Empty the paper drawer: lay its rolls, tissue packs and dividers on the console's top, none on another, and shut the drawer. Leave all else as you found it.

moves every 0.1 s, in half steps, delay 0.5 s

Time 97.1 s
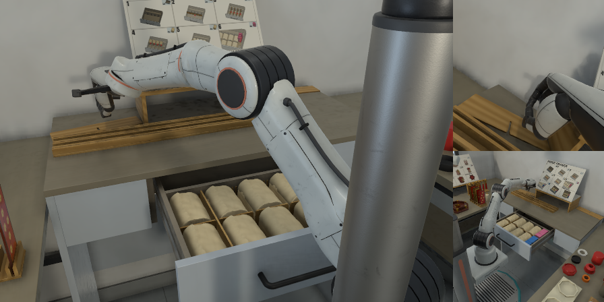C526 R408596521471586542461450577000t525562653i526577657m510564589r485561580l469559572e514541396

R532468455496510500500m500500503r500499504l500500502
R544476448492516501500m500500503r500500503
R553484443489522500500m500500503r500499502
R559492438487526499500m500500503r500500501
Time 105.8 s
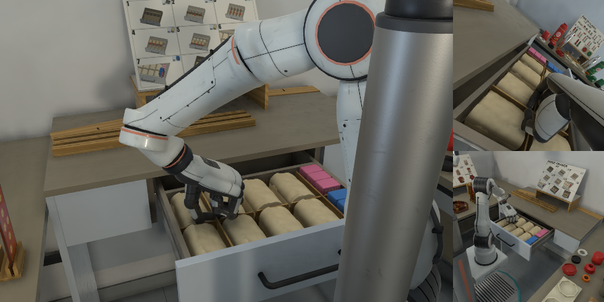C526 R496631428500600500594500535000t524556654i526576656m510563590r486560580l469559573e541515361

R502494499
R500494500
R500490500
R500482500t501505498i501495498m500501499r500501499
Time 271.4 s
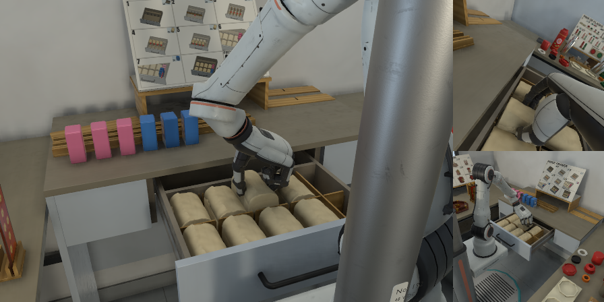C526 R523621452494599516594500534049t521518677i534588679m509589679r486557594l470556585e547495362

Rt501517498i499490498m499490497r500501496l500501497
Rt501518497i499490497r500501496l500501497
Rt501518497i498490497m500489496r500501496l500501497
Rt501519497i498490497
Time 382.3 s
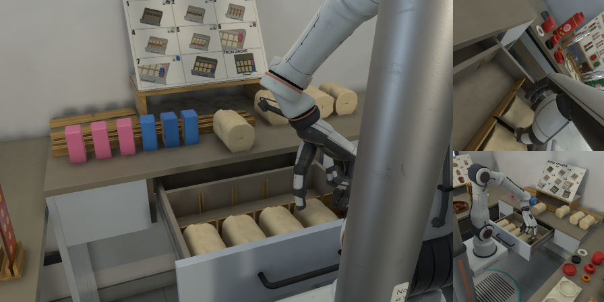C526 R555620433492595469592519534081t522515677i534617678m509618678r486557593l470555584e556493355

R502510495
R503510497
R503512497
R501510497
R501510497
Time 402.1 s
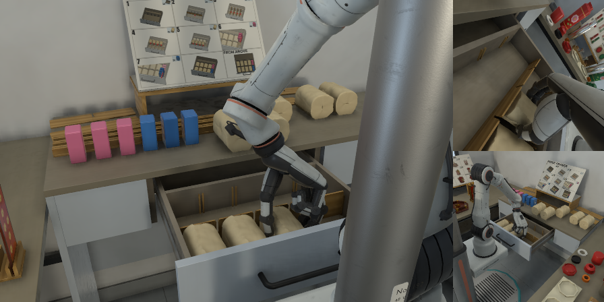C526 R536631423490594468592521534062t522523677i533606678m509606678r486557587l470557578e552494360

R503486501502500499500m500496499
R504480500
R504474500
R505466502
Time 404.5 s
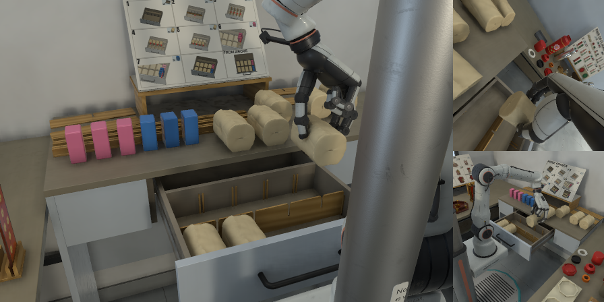C526 R557586456490594467592522534056t522525677i534603678m509603678r485559583l470558575e556494360

R485502566l500499503
R483502567t500506500i500497500m500496499
R485502566t500507500i500496500r500500499l501500499
R486502562r500501497l501501497
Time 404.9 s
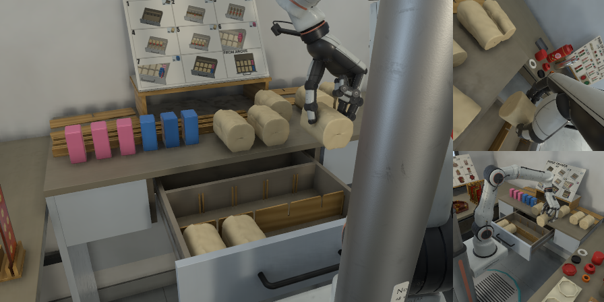C526 R565585474490594467592521534058t522524677i534603678m509604678r486558586l470557578e555497375

R485504560
R486510551t500505499
R486514542i499498499r500500501l500500501
R486516536t499504499r500500502
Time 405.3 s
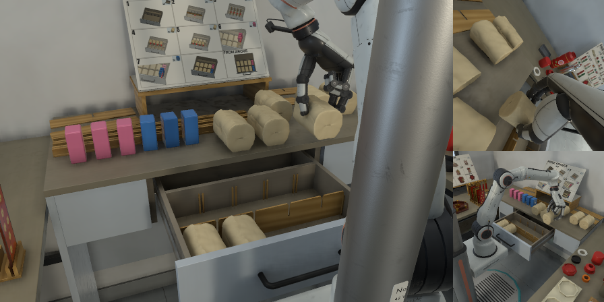C526 R562586488491594468592521534058t522524677i534603678m509603678r486558589l469556581e553503390

R487518527l500499502
R492518518r500499502l501499502
R494516511t500504500r500499502
R498514505i500498500m500498500r500500502l501500502
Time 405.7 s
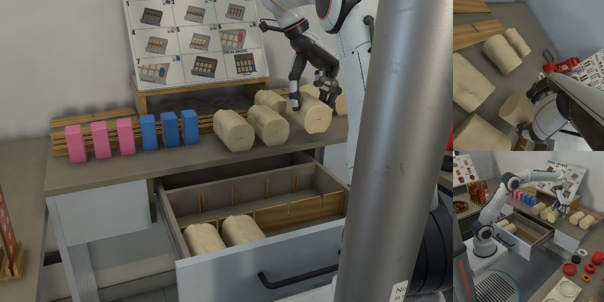C526 R559588501491594468592521534056t522525677i534602679m509603678r486558587l470557578e551511402

R499512503
R500508500r500500501l500500501
R499502498
R501500497
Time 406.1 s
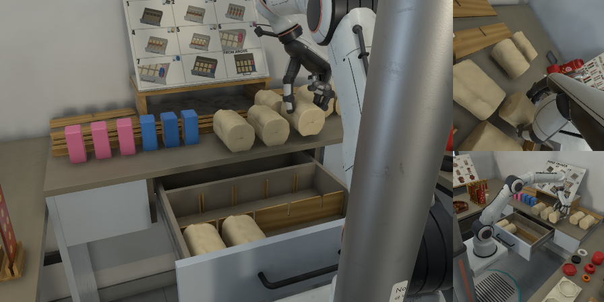C526 R557592507491594468592521534057t521524677i533602678m509603678r486558589l470556581e549516408

Rr500500501
hold
hold
Rl500500501
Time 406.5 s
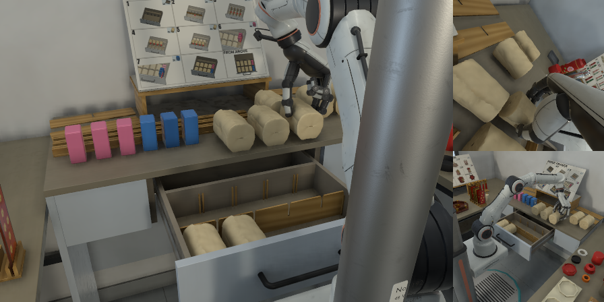C526 R556595508491594468592521534058t521524677i534603678m509604679r486558591l470556582e549517410

hold
R499496496
hold
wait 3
R501502497
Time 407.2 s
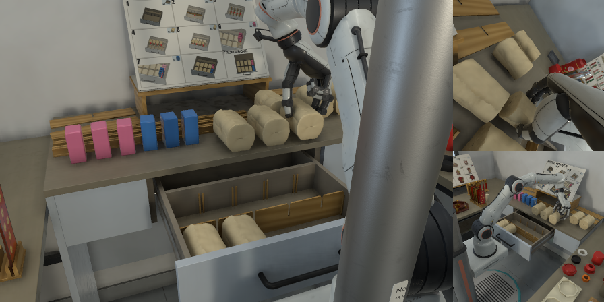C526 R556595508491594469592520534058t521523677i534603678m509604679r486558592l470556583e549517409

R501506497
R501506497
R501504497
R501504497
R501504497
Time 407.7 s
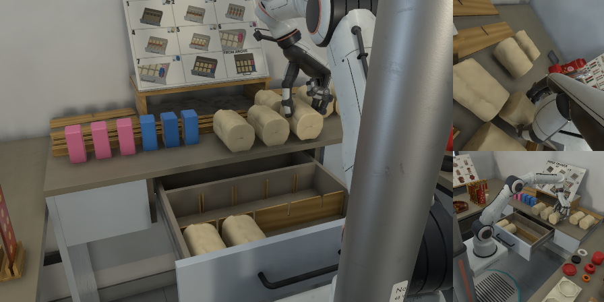C526 R556595507491594469592520534058t521523677i534603678m509604679r486558592l469556583e549517409

hold
hold
hold
hold
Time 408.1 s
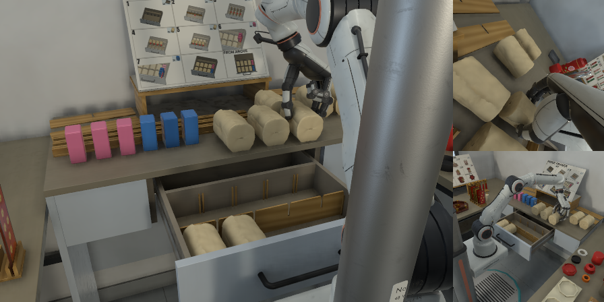C526 R556597507491594468592521534058t521523677i534603678m509604679r486558592l469556583e549517409

R502500499t500504500i500499500m499498499
Rt500500499i500505500m500504499r500500501l501500501
Rt500498500i500508500m500508499r500500502
Ri500508499m500508499
Rt500499500m500505500
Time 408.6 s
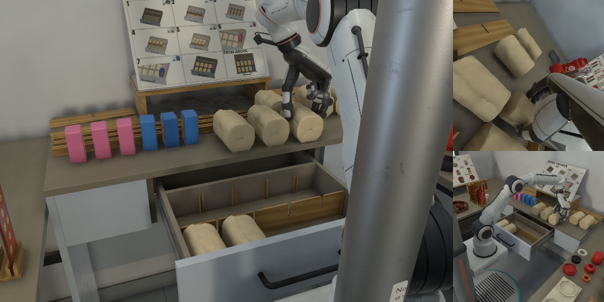C526 R556597507491594469592521534058t521523677i534603678m509603679r486558592l469556583e549517409

R501498497498500501500i500502500m500502500
Rt500498499i500502500m500502500
Rt500496500i500503500m500503500
Rt500496500
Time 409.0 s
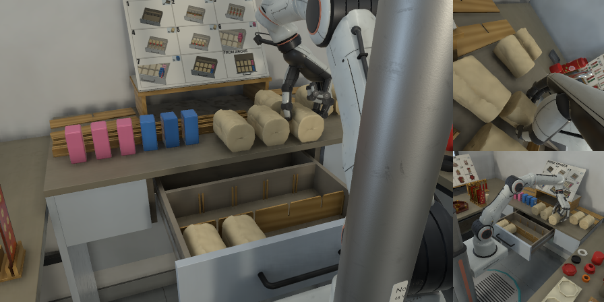C526 R556597507491594469592521534067t521521677i534610678m509610678r486558593l470556584e549517409

Rt500498500
Rt500498500i500503500m500502500
Rt500497500i500504500m500504500
R501496497
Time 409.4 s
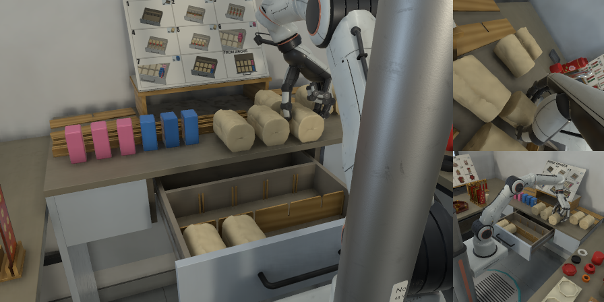C526 R556597507490594468592521534073t522519676i534613678m509614678r486558594l470556584e549518410

R501492497
R504490499
R504488499
R502486499
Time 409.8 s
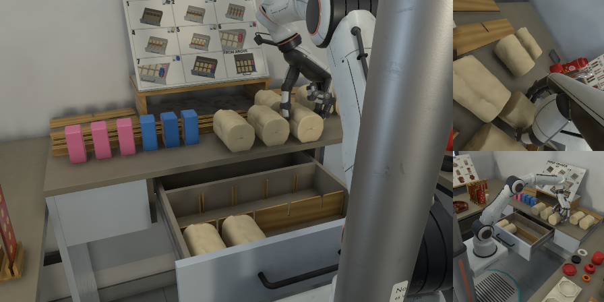C526 R556597507490594468592521534080t521516677i534617678m509617678r486558594l470556584e549518410

R502486499
R504488499
R504486499
R504482499
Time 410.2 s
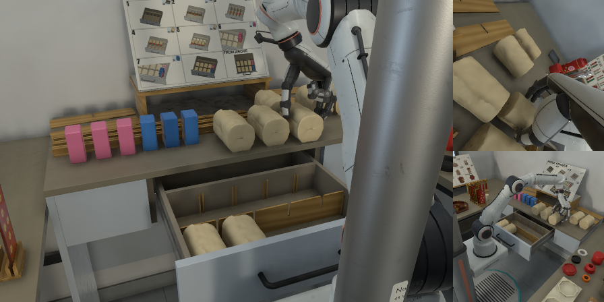C526 R557596507490594468592521534084t521514677i534619678m509619678r486558594l470556584e549517409

R507470491
R512456482
R515448479
R513452480
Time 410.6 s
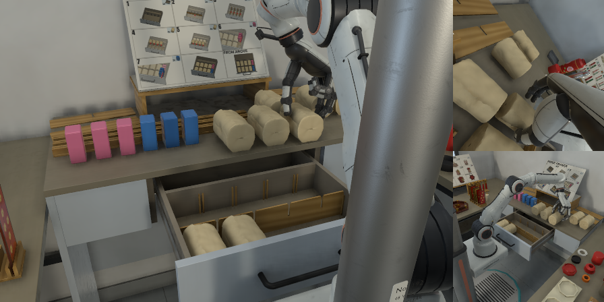C526 R557593507490594468592521534084t521514677i534619678m509619678r486558594l470556584e549517409

R508470488500500500500
hold
hold
hold
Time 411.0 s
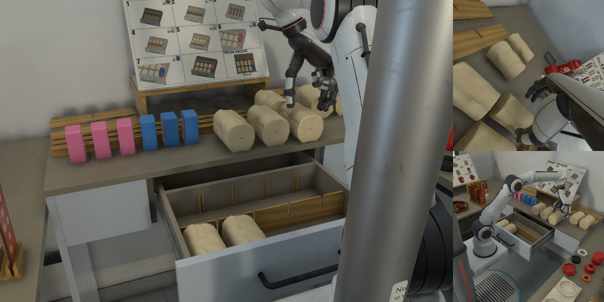C526 R559586505490594468592521534084t521514677i534619678m509619678r486558594l470556584e550515407

hold
R497498488t500501500
R496498478
R495496459m500499500
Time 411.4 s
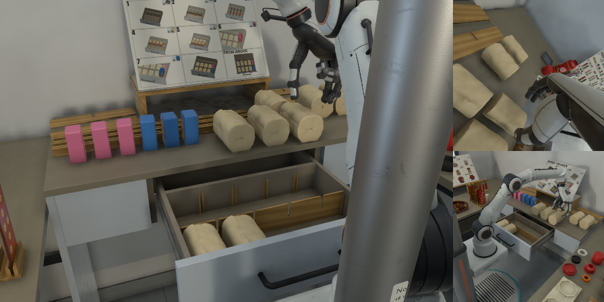C526 R560581503490594468592521534084t521514677i534619678m509619678r486558594l470556584e551513405

R492496441
R488494427
R486494422
R481498419
R474502422
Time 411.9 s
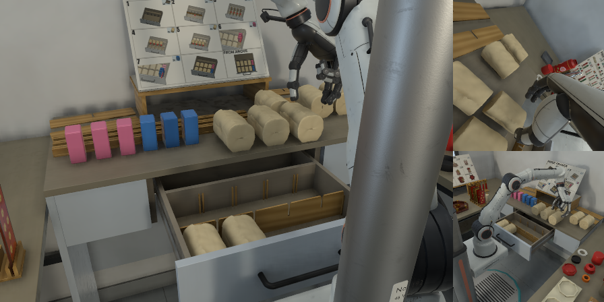C526 R560581501490594468592521534084t521514676i534619678m509619678r486558594l470556584e551511403

R465508423
R455514425
R450518429
R444520430
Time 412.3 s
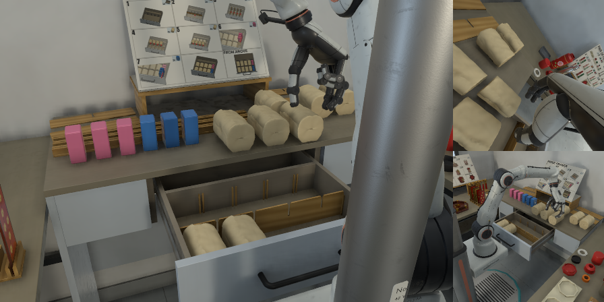C526 R558581487490594469592521534083t521514676i534619678m509619678r486558594l470556584e552502389

R443522432
R442524435
R440524436
R439522434
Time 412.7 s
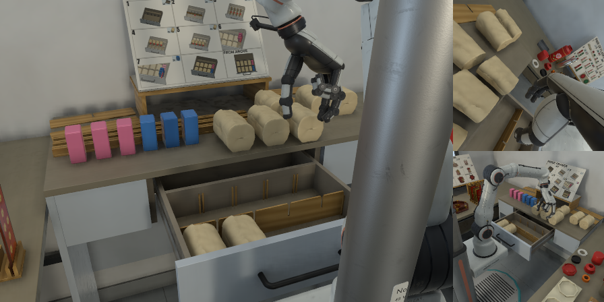C526 R550583470490595469592521534083t521514676i534619678m509619678r486558594l470556584e552497374

R439522432
R440520431
R440520431
R443522432
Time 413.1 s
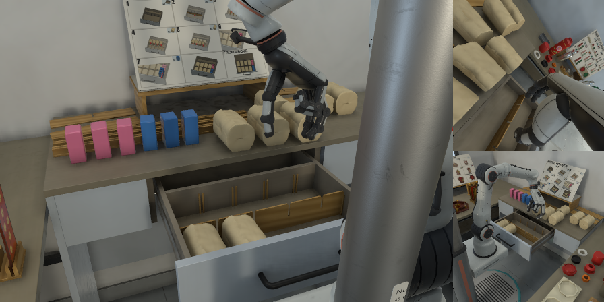C526 R538588455491595469592520534083t521514676i534619678m509619678r486558594l470556584e552495365

R450524438
R456528444
R470534458
R485542467
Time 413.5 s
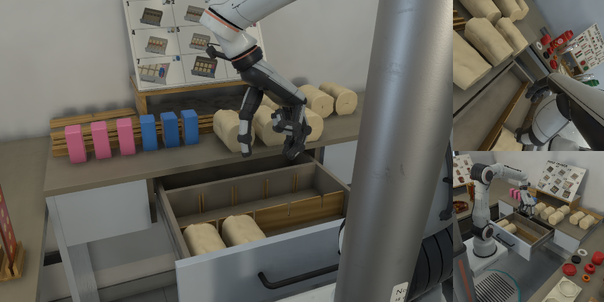C526 R524593440491595469592520534083t521514676i534619678m509619678r486558594l470556584e552494359

R497546477
R504546483
R509546486
R509546484
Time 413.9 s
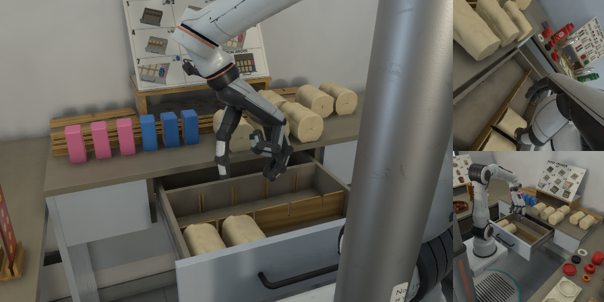C526 R513598427491595469592520534083t521514676i534619678m509619678r486558594l470556584e552493356

R507542486
R507536486
R507526491
R504514494
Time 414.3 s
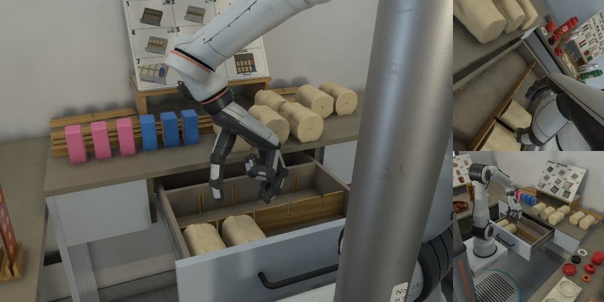C526 R511609421491594468592521534083t521514676i534619678m509619678r486558594l470556584e551494357

R501506497
hold
hold
hold
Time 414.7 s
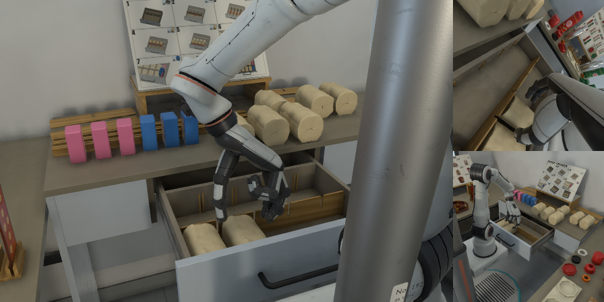C526 R513618418490594468592521534083t521514676i534619678m509619678r486558594l470556584e549494358

hold
hold
R503500501
hold
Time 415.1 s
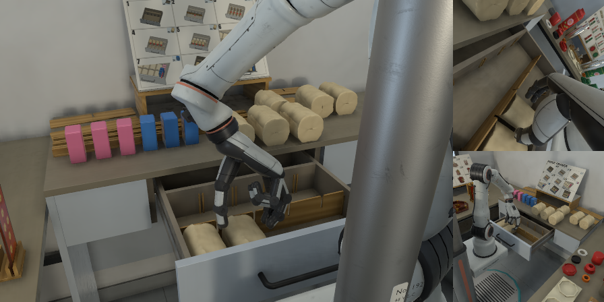C526 R513620417490594468592521534083t521514676i534619678m509619678r486558594l470556584e549494359

R503500501
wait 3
R501504497
R503508497
R503508497
R503508497
R502510495
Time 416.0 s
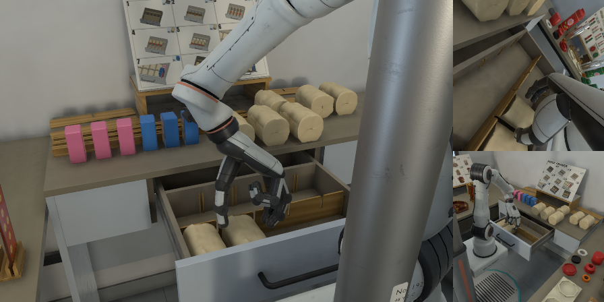C526 R513621417490594468592521534083t521514676i534619678m509619678r486558594l470556584e549494359

R502510495
R503510497502500499500
R503510497
R503508497
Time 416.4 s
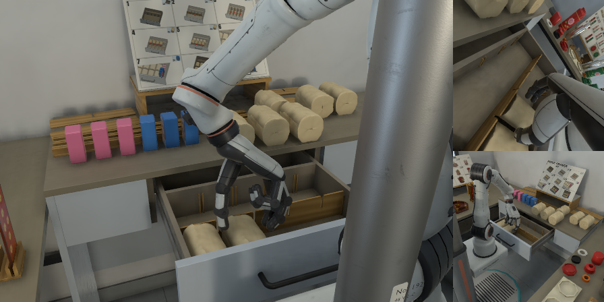C526 R513622417490594468592521534083t521514676i534619678m509619678r486558594l470556584e548494359

R504508499
R504508499
R503510497
R503508497
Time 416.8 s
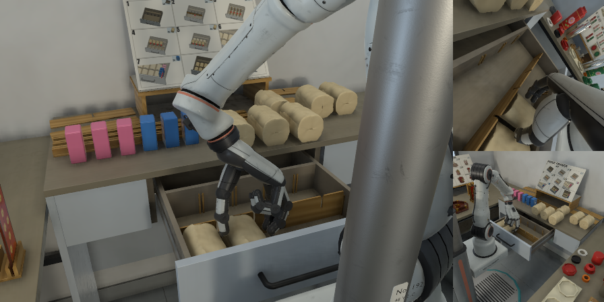C526 R513625416491594469592520534083t521514676i534619678m509619678r486558594l470556584e548494360

R501508497
R501508497t500499500
R504508499
R504508499
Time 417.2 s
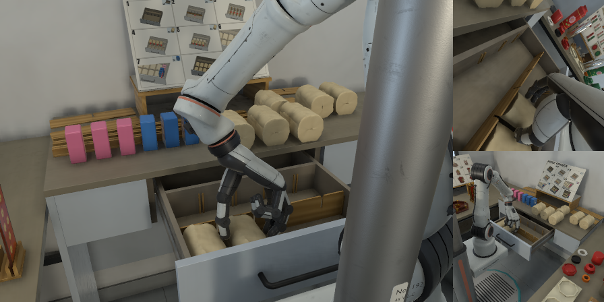C526 R514627416491595469592520534083t521514676i534619678m509619678r486558594l470556584e547494360

R502510499
R501508497
hold
hold
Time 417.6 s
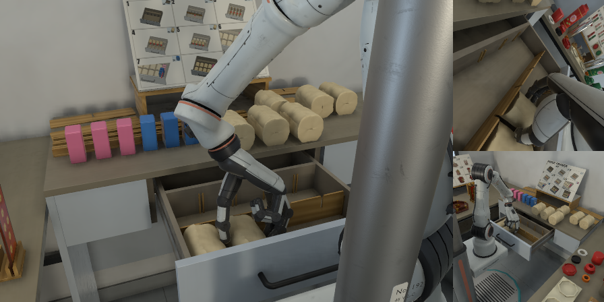C526 R514629415491595469592520534083t521514676i534619678m509619678r486558594l470556584e546494361

R501502502t500501500i500498500m500499500
R500504504t500507500i500493500m500493500
Rt500512500i500488500m500488500
R500502500500500500500t501512500i500488500m500488500
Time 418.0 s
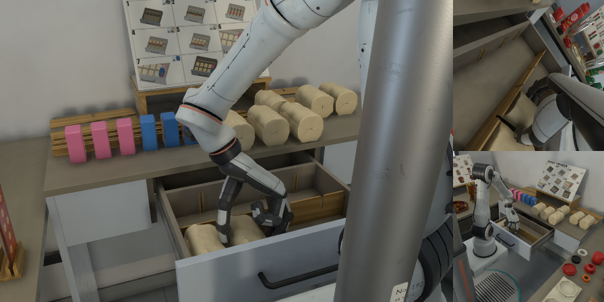C526 R514631415490594469592521534084t521514676i534619678m509619678r486558594l470556584e546495362

Rt501511500i500495500m500495500
Rt501503500i500495500m500495500
Rt501500500i500499500m500498499
Rt501504499i499496500m500495499r500500497l500500498
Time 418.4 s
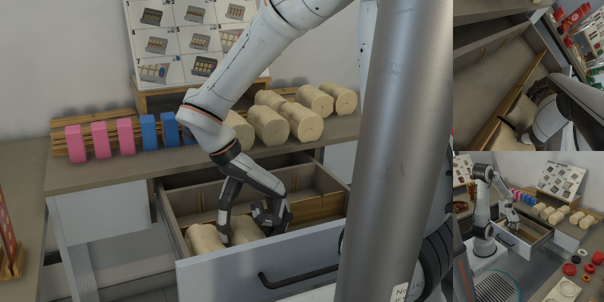C526 R514631415490594469592521534075t521517676i534614678m509614678r486558594l470556584e546495362

Rt501507499r500500496l500500496
Rr500500496
Ri500496500m499496500r500500496l501501496
Rr500500496l501501496
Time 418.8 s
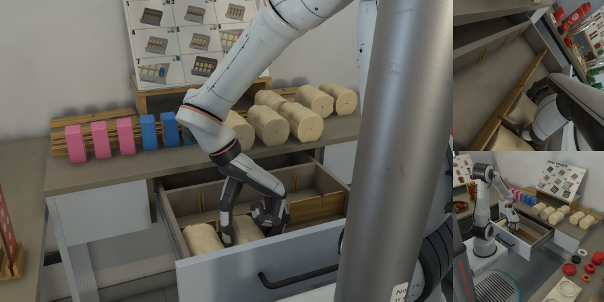C526 R514631415490594468592521534063t521523677i534607678m509607678r486558594l470556584e545495363

R502498499t500506500m500496499r500500496
R504494500i500496499m500496499r500501496l500501497
R504490500t500507500
R504484500m500496499r499502498l500501498
